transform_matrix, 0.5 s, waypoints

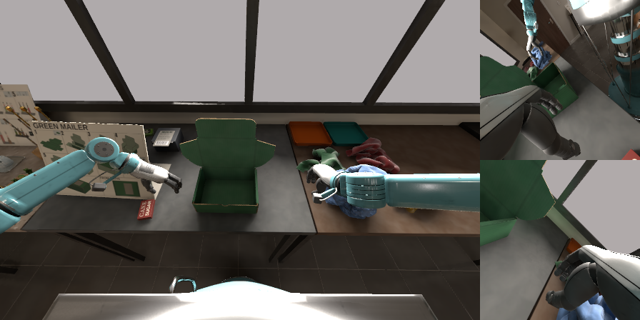R 421 -255 967, 9 0 -100, 100 -1 9, 32, tips 15 23 124, 21 70 125, 4 70 125. L 418 271 947, 0 0 -100, -8 100 0, 68, tips 15 -5 125, 21 -88 125, 4 -89 125. Base. Head 0 49. Camera 118 0 1453, 66 0 -75, 0 -100 0
right matrix: 0.008 0.996 0.091 0.421 1.000 -0.008 -0.001 -0.255 0.000 0.091 -0.996 0.967; gripper: 0.032; thumb: 0.015 0.023 0.124; index: 0.021 0.070 0.125; middle: 0.004 0.070 0.125
left matrix: -0.997 -0.078 0.005 0.418 -0.078 0.997 -0.002 0.271 -0.005 -0.002 -1.000 0.947; gripper: 0.068; thumb: 0.015 -0.005 0.125; index: 0.021 -0.088 0.125; middle: 0.004 -0.089 0.125
base: 0.000 0.000 0.000
head: 0.002 0.850

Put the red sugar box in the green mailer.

right matrix: 0.008 0.996 0.091 0.421 1.000 -0.008 -0.001 -0.256 -0.001 0.091 -0.996 0.967; gripper: 0.031; thumb: 0.015 0.023 0.125; index: 0.021 0.069 0.125; middle: 0.004 0.070 0.126
left matrix: -0.985 -0.170 -0.003 0.376 -0.170 0.985 -0.001 0.359 0.004 -0.001 -1.000 0.901; gripper: 0.069
head: 0.004 0.849
